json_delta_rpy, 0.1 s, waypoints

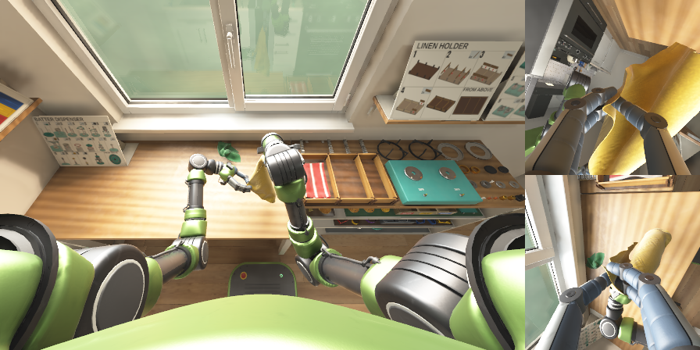R 499 -19 1184, 46 9 -88, -87 -17 -47, 0, tips 0 -2 144, 12 1 146, -12 4 147. L 462 61 1006, -55 -80 -25, 82 -45 -36, 0, tips 0 5 145, 12 -2 147, -12 -3 146. Base. Head 0 58. Camera 102 1 1690, 53 0 -85, 0 -100 0

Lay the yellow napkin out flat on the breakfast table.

{"right": {"position": {"x": -0.3, "y": -0.4, "z": 0.8}, "rotation": {"roll": 0.1, "pitch": 0.0, "yaw": -0.6}, "thumb": {"thumb_x": 0.0, "thumb_y": 27.2, "thumb_z": -19.0}, "index": {"index_x": 0.0, "index_y": -23.4, "index_z": -14.4}, "middle": {"middle_x": 0.0, "middle_y": -24.5, "middle_z": -14.4}}, "left": {"position": {"x": 0.1, "y": 0.7, "z": 0.1}, "thumb": {"thumb_x": 0.0, "thumb_y": -29.1, "thumb_z": -19.4}, "index": {"index_x": 0.0, "index_y": 25.7, "index_z": -15.9}, "middle": {"middle_x": 0.0, "middle_y": 22.2, "middle_z": -12.8}}, "base": {"forward": 0.1, "left": 0.1, "turn_left": 0.0}, "head": {"pan": 0.2, "tilt": 0.0}}
